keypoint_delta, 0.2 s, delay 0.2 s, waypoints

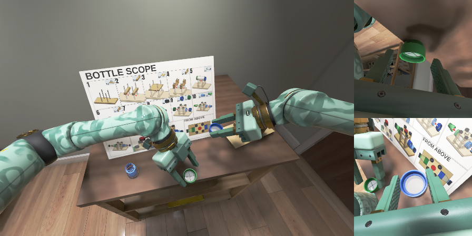R 124 340 265, -74 64 21, 28 0 96, 42. L 36 424 156, 50 79 -36, 58 -1 81, 64. Base. Head 3 48. Camera 1220, 0 74 67, 100 0 0

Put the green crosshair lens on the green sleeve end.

R500499500501500504499500496 L507511495500501501500501501 B500500501
